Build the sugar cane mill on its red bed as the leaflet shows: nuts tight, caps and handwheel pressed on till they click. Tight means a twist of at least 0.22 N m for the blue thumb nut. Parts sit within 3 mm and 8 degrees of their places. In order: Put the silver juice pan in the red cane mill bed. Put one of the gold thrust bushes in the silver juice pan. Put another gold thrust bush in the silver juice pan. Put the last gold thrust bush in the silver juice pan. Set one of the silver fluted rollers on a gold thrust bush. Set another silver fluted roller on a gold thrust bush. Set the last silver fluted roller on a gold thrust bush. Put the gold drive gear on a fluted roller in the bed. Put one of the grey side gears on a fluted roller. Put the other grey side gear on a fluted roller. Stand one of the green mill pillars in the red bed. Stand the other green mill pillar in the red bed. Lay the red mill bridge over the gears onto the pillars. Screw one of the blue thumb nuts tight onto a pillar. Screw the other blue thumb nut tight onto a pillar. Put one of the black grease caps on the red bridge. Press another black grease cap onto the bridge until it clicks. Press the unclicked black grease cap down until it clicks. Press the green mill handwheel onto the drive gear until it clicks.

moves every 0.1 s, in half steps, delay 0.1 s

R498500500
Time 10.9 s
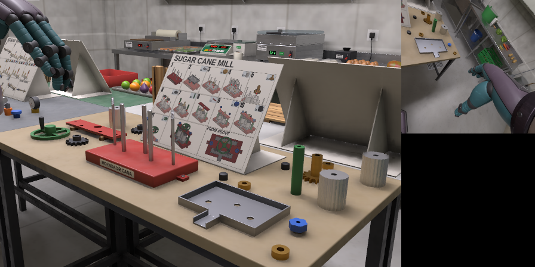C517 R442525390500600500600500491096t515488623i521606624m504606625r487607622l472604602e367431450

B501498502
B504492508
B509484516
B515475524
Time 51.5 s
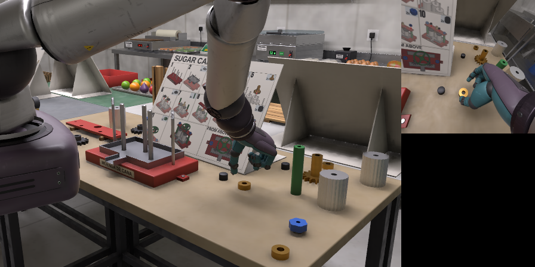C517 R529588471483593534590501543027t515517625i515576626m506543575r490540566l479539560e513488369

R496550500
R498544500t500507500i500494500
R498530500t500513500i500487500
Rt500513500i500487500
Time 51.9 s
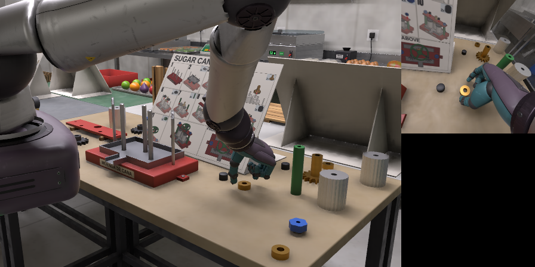C517 R529596472484593534590500543023t515520625i515573626m506543575r490540566l479539560e516497368

Rt500504499i500496499m500500499r500500499
R498500498t501506498i501495498m500500498r500500498l500500498
Rt501511496i502489496m500500497r500500497l500500497
Rt501513496i502487496m500500497r500500497
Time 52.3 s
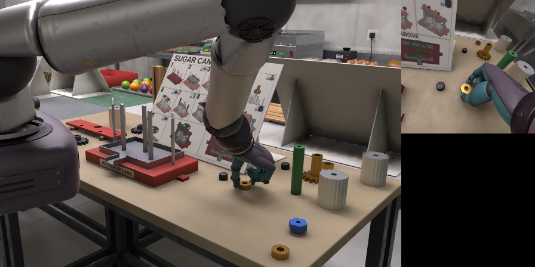C517 R529597472484593534590500543014t515526624i515567625m506544573r490540565l479539559e516498368

Rt501513496i502486496m500500497r500500497l501500497
Rt501513497m500500497r500500497
R498492500m500500497r500500497l501501498
R498480500m500500497r500500497l500500498
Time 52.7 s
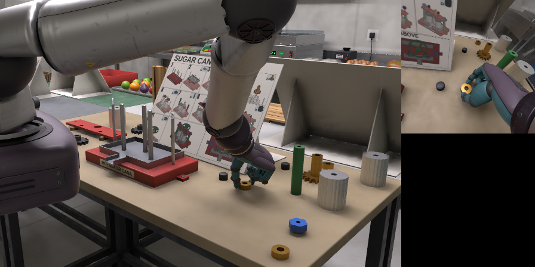C517 R529597472484593534590500543013t515527624i516566625m506544569r490540561l479539555e516498368

R498458500e488450506
R498434498m500500497r500501497l500500498
R498406498
R498384500m500500497l500501498
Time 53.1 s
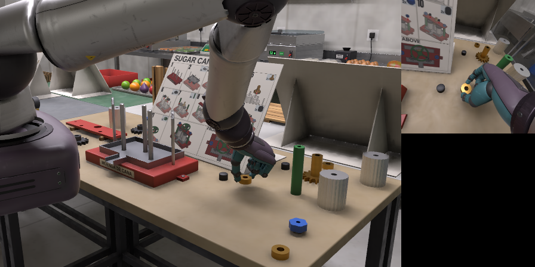C517 R529590472484593534590500543013t515527624i516566625m506544566r491541558l479539553e513488369

R496370502m500501498r499501498e430354522
R488364504
R472368514
R450380526500502500500t502513497i501487497m500501499r500502499l500501500
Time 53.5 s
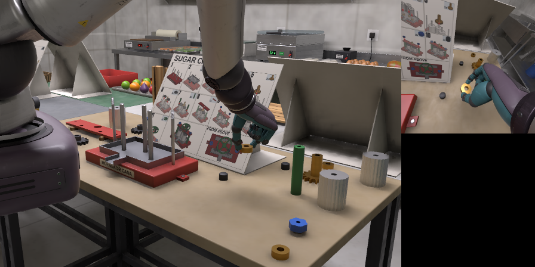C517 R528568472484593534590500543013t515527624i516566625m506545564r490542556l479540551e500463373

R426402540
R404430552500506502500
R388458558500506502500
R380480562500508502500
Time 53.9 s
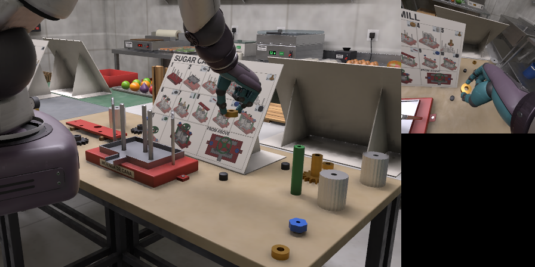C517 R516553479485593534591500541014t515527624i515566625m506545563r490543556l478541551e488451380

R378492564500508500500
R378498566
R378500566500506500500
R378500564500506500500
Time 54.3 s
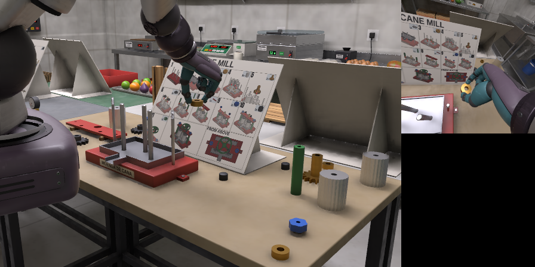C517 R495551490486593535593500537014t515527624i515566625m506545563r490543556l478541551e488450393

R378498564500508500500
R378498564500508500500e490516606
R378500564500506500500e486522608
R380502562500506500500e480526610
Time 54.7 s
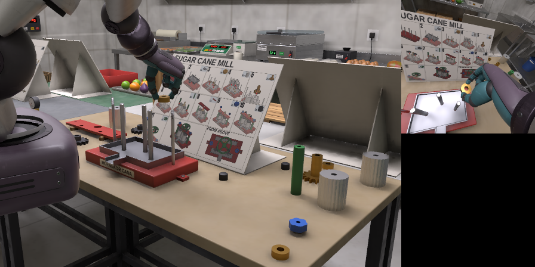C517 R475551502487593535594500533014t515527624i515566625m506545563r490543556l478541551e486452410

R388504558e474528604
R400506552500504500500e470528594
R420510540502504500500e474528578
R444516526502504500500
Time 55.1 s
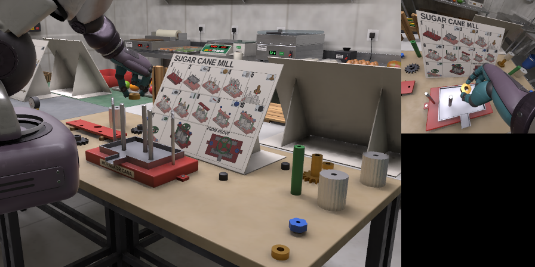C517 R457552512488593535595500531014t515527624i515566625m506545563r490543556l478541551e481457426

R466516514
hold
hold
hold
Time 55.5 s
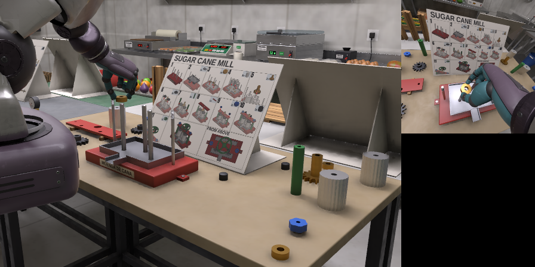C517 R451555515489593536596500529014t515527624i515566625m506545563r490543556l478541551e480459431

hold
hold
hold
R500498496500502500500
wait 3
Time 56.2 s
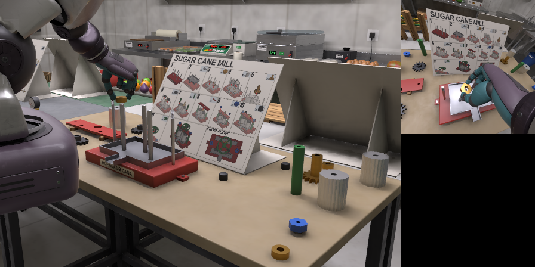C517 R451555515489593536596500528014t515527624i515566625m506545563r490543556l478541551e480459432

R500500496498500500500
R502504496
R502512496
R500518498
R500528498
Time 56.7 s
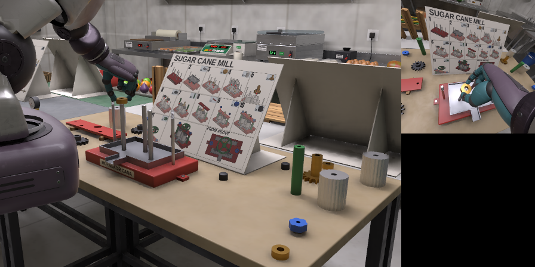C517 R451557515489593535596500528014t515527624i515566625m506545563r490543556l478541551e480460432

R498536498
R500552496
R500566496
R500578496e510554544
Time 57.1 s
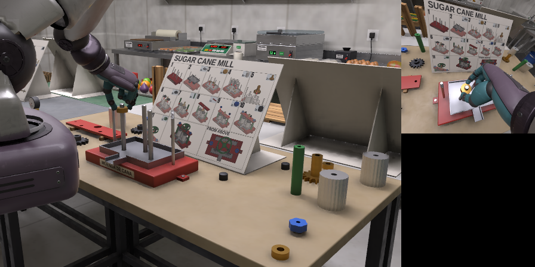C517 R451565515489593535596500528014t515527624i515566625m506545563r490543556l478541551e480464437

R500584496
R500584496
R498578496
R498566496
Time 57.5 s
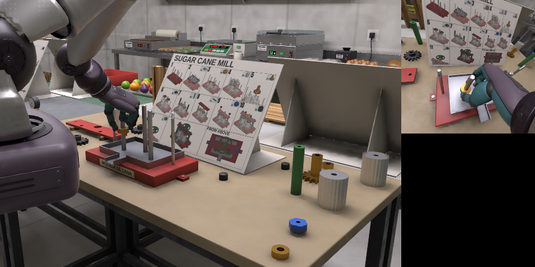C517 R451579515489593535596500528014t516527624i515566625m506545563r490543556l478541551e482474444

R500552498
R500538498
R500526498t500510498i502490497
R498516496t500503499i501497499
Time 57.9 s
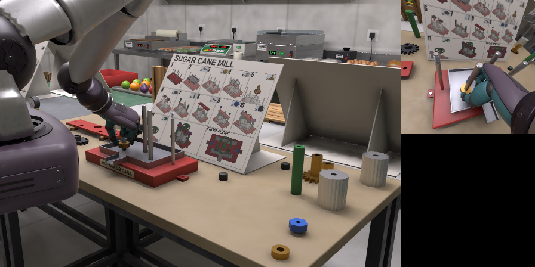C517 R451587515489593535596500528014t515527624i515566625m506545563r490543556l478541551e482479448

R500508496t500499500i500501500
Rt500497500i499503500
Rt500495500i499505500
Rt500494500i500506500m500499505r500498504l500499502
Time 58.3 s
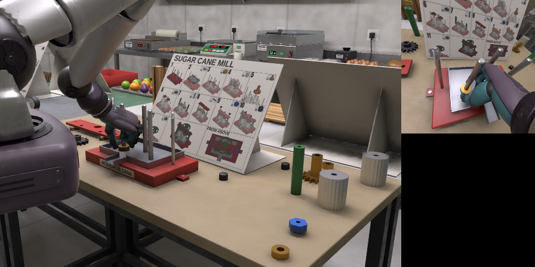C517 R451588515489593535596500528018t515524624i515569625m506545563r490543556l478541551e482480449

Rt500496500i500504500m500498507l501498505
Rm500498507r500498507l500499504
Rm500500506r500500504
R498490498m500500505r500500504l500500502
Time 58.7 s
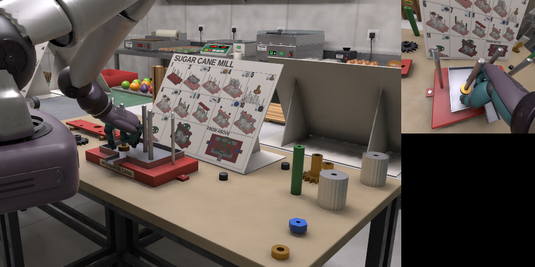C517 R451588515489593535596500528023t515520624i515573625m506543571r490541562l478540556e482480449

R498474498r500500502
R498446498r500500502
R500420496r500500502l500500502e500448464
R500396496e500434450
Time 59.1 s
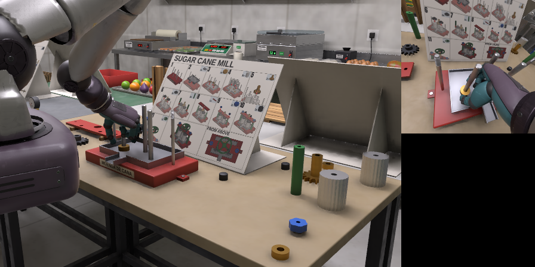C517 R451581515489593535596500528024t515520624i515574625m506543574r490541565l478539558e481475446

R502380496r500499501e498424438
R510370494l501500501e494418426
R526370488e496418414
R550386476t500498500i500503500e504426402
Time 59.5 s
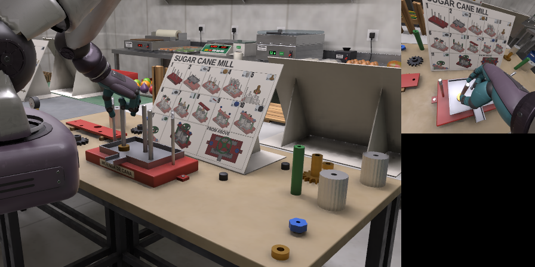C517 R453561515489593535596500528024t515520624i515574625m506543574r490540566l479539559e481462434

R580412466500502500500e514440396
R602444458t500498500e522456398
R616476452e526474406
R622498448500502500500e528486416
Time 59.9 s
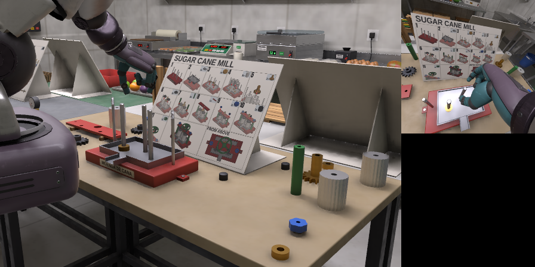C517 R468549509490593535596500527027t515518624i515576625m506543574r490540566l479539559e484453416

R624510448500504500500e530494424
R624514448e528500428
R624516448e528504432
R624518448500502500500e526508434
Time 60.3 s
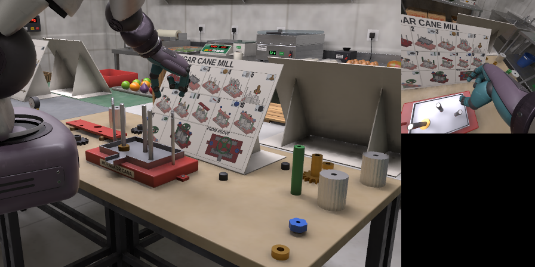C517 R489551500490593535597501526027t515518624i515576625m506543574r490540566l479539559e489452404

R624516448502504500500e526510438
R624516448
R626516448
R626518452500502500500
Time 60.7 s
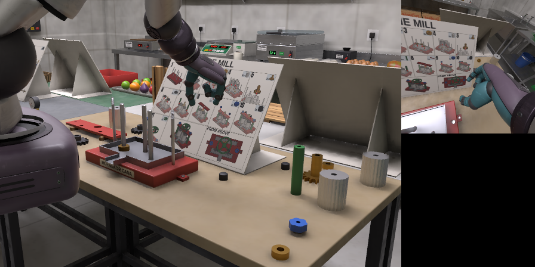C517 R510555492490593536597501525027t515518624i515576625m506543574r490540566l479539559e493454393

R628518460500504500500
R628518470
R630516482500504498500
R632516496e542550496
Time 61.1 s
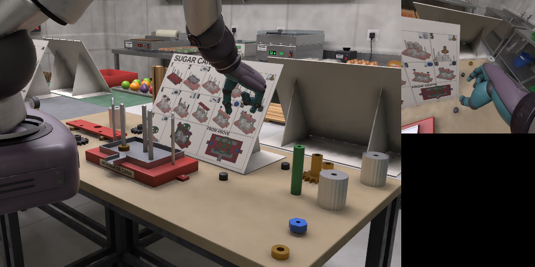C517 R532558487491593536597501523027t515518624i515576625m506543574r490540566l479539559e497459388

R632518510502504498500e548560506
R628518526502504500500e550568518
R626516538e550574532
R622516548500504500500e548582540
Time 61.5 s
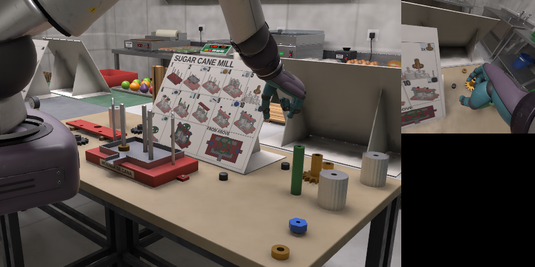C517 R554561490491593537598501521027t515518624i515576625m506543574r490540566l479539559e506469390

R620516554e546592548
R614528556500504498500e542602556
R608542554502504498500e536610562
R594564548e528612566
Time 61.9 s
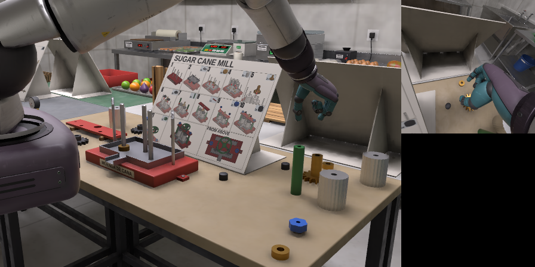C517 R575566499492593536598501520027t515518624i515576625m506543574r490540566l479539559e513486399

R576584538e520612562
R554590528e514604554
R532588518
R516572510
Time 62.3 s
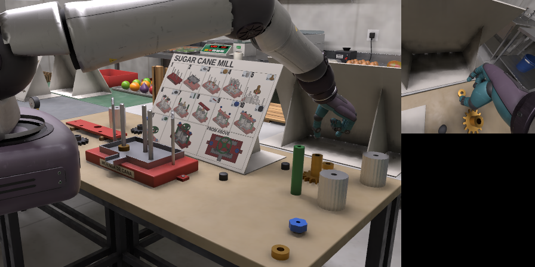C517 R586580504492593537598501519027t515518624i515576625m506543574r490540566l479539559e516503408

R504554504
R500534500
hold
hold
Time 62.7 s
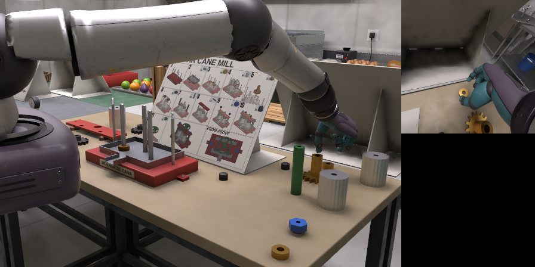C517 R587588505492593537598501519027t515518624i515576625m506543574r490540566l479539559e516508410

hold
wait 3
R496498500
hold
hold
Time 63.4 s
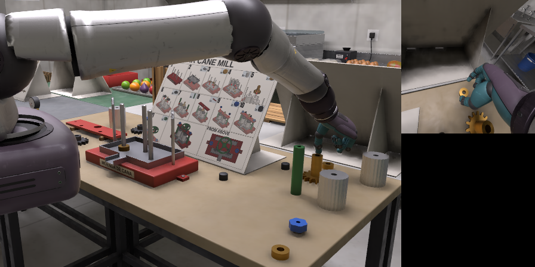C517 R586588505493593537598500519027t515518624i515576625m506543574r490540566l479539559e516508410

hold
hold
R498518498
R498536498
R498550498
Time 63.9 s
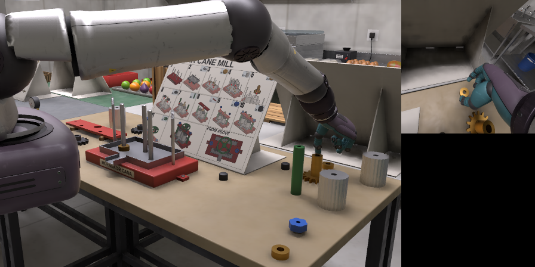C517 R586590505493593537598500519027t515518624i515576625m506543574r490540566l479539559e516510411

R500544498t500506500i500494500
R500530498t500512500i500488500
Rt500512500i500488500
Rt500501500i500497500
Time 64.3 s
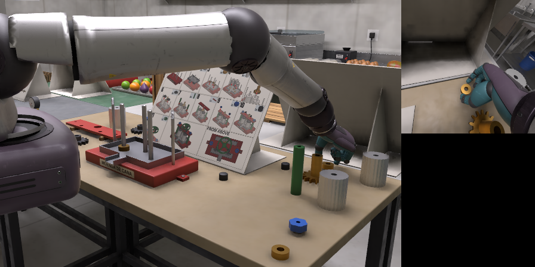C517 R587597505493593537598500519014t515526624i515568626m506543574r490540566l479539559e516514412

R498500498t500503499i501496499m500500499r500500499l500500499
Rt501509497i502490497m500500497r500500497l500500497
Rt501513497i502487496
Rm500500497r500500497
Rt501513497i502487496m500500497r500500497l501501498
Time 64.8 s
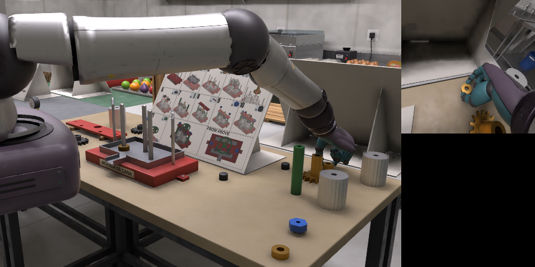C517 R587597505493593537598500519013t515527624i516566625m507543571r490540563l479539557e516514412

R498492498i501487497m500500497l501501498
R498482498m500500497r500500497l501501498
R494462496m500500497r500500497l500500498
R486440490t501513497i502487497m500500497l500500498e504458478
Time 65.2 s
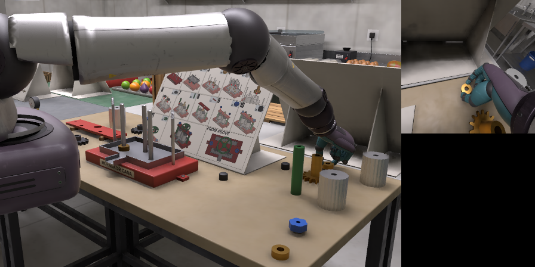C517 R587595505493593537598500519007t516531623i516562624m507543568r490540560l479540554e516512412

R470430482500490498500t501512497i502489497m500500497r500501497l500500498
R446432466500476498500
R422448452500462500500t501514496m500501498l500501499
R406458442500454502500e508456390
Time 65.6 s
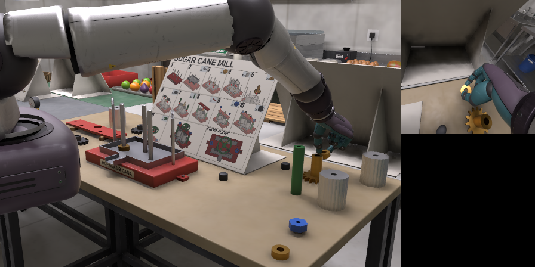C517 R581585502491593536597499526007t515530624i516561625m507544564r491541557l479541552e517501402

R398466440500452502500t502514496i501489497m500501499r499501499l500501499e504470384
R394468440500452500500e502486384
R392468444500452500500
R392468452500452502500t503514496r500502499
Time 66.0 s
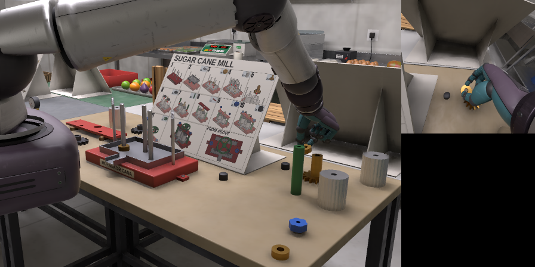C517 R564579492481593532586500550007t514530624i516561625m507545563r490542556l478542551e517496383

R392468462500452502500
R390468474500450502500e496528426
R390468486500450502500e498534442
R388466498500450502500e500536460
